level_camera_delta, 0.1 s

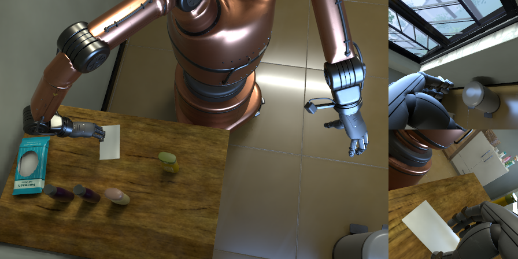R -373 1057 390, 0 100 1, 100 0 8, 42, tips 13 12 105, 18 67 106, 3 66 105, -10 66 102. L 373 838 292, 0 100 0, -58 0 81, 81, tips 13 10 103, 18 -89 104, 3 -89 105, -11 -90 102. Camera 1131, -2 93 36, 100 2 0

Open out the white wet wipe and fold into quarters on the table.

R504510500500500500497t500502500i500498500m500499500r500500500 L500500500
